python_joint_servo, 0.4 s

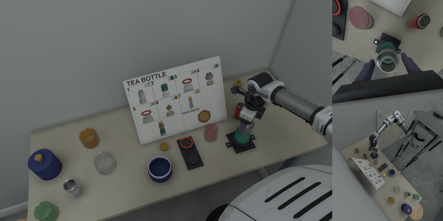R joints 93 109 -101 105 -74 75 156, 610 -323 138, 0 0 -100, 54 -84 0, 74. Torso joints 654. Base. Camera 199 126 951, 59 -18 -79, -36 -93 -6
arm.servo_j([1.617, 1.896, -1.756, 1.840, -1.299, 1.318, 2.725])
arm.gripper.move(0.074)
torso.move(0.654)
base.move(0.000, 0.000, 0.000)

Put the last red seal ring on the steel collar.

arm.servo_j([1.618, 1.926, -1.634, 1.831, -1.244, 1.424, 2.450])
arm.gripper.move(0.071)
torso.move(0.653)
